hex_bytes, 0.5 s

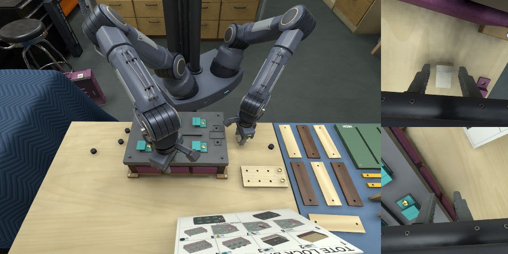R -71 568 266, 0 100 0, -43 0 -90, 30. L 222 747 482, 0 100 0, -15 0 99, 48. Base. Camera 770, -1 81 59, 100 1 0

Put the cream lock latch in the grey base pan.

800800800800800800B927FD80283980D8037FEF2C800800800
